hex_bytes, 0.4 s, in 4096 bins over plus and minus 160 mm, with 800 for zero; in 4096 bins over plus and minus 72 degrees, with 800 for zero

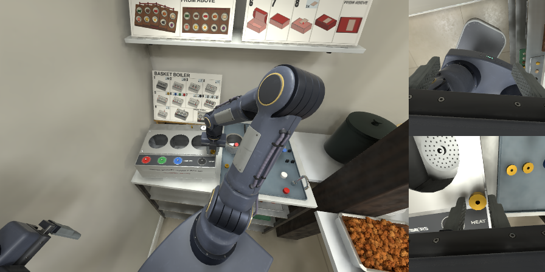R 42 606 435, 0 100 1, 99 0 -11, 33. L -312 384 -3, 0 100 0, 40 0 92, 110. Base. Head -47 48. Camera 765, 0 74 67, 100 0 0

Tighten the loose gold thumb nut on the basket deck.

81281E8038007F32ADB28800800800800800800000800800800800800
